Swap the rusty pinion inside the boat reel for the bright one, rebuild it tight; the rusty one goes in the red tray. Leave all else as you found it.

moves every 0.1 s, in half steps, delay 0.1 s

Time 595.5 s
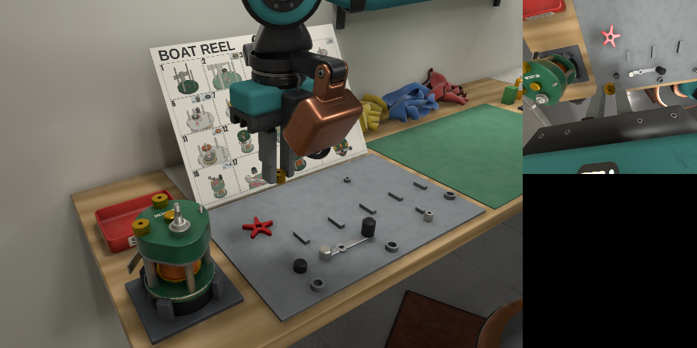C529 R504571368499600501582500557018

R504634505
R500622504
R499596502
R500570500
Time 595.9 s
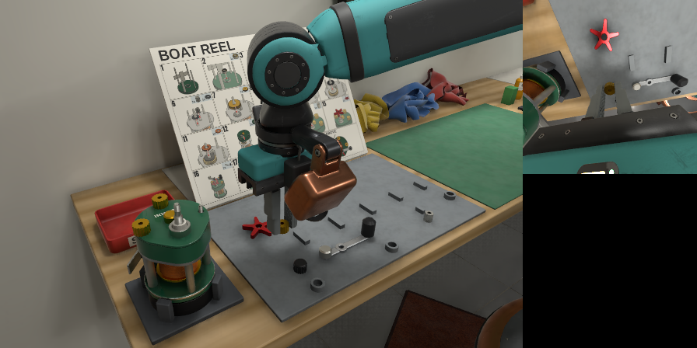C529 R505592369499600501584500554018

R500546500
R503530499
R502518501
hold
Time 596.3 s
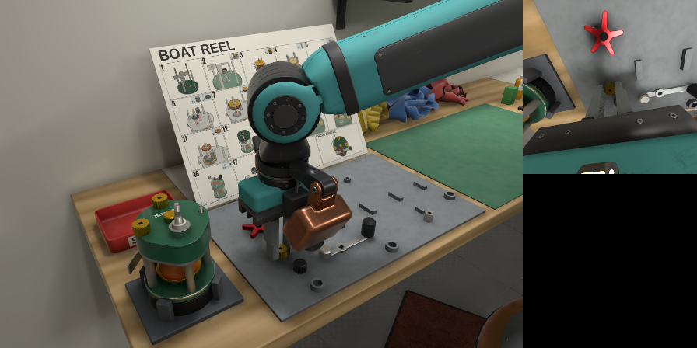C529 R505602369499600501584500554018

hold
hold
hold
R502500501500500500514
R502500501500500500511
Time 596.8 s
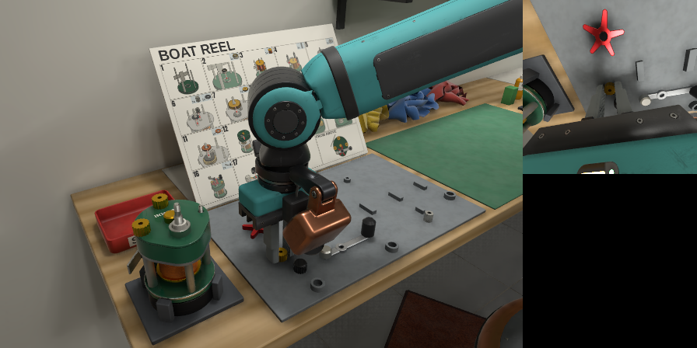C529 R505603369499600500584500554018

hold
hold
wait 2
R503482499
R503462499
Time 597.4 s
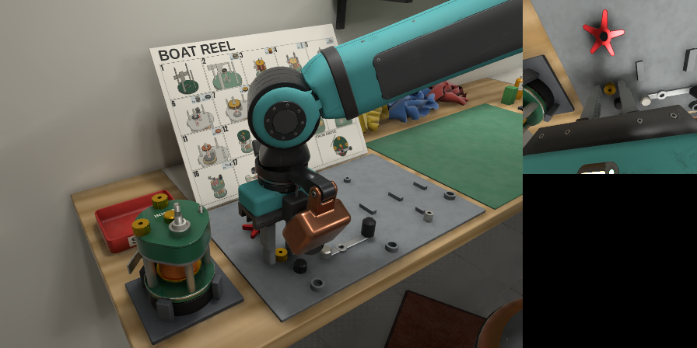C529 R505603369499600501584500554029

R501428498
R501398498
R502372497500502500500
R502358497500506500500
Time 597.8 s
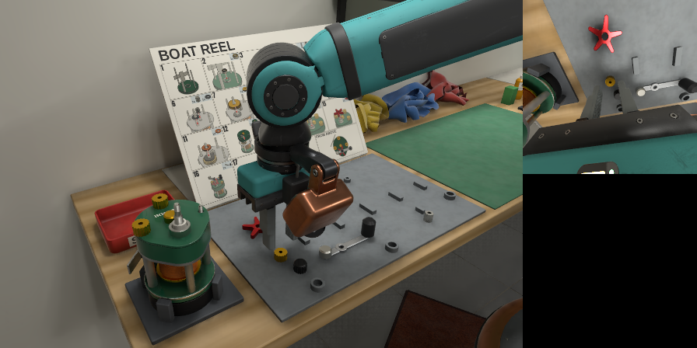C529 R505594368499600501584500554029

R498358496500522500500
R492370495500544500500
R483394490498574499500
R474420485498600499500
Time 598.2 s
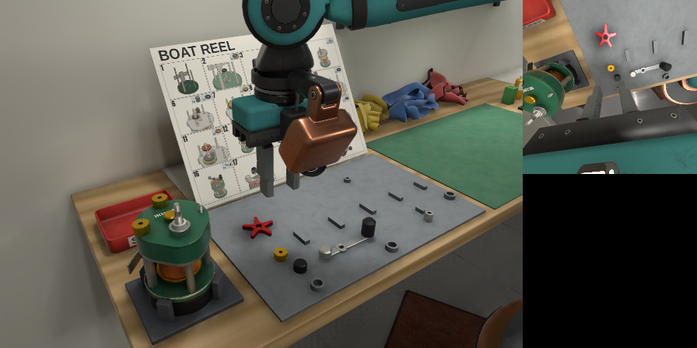C529 R504571368499600501589500545029

R466448483500620500500
R463472482500630500500
R461488482500636500500
R463496481500636500500
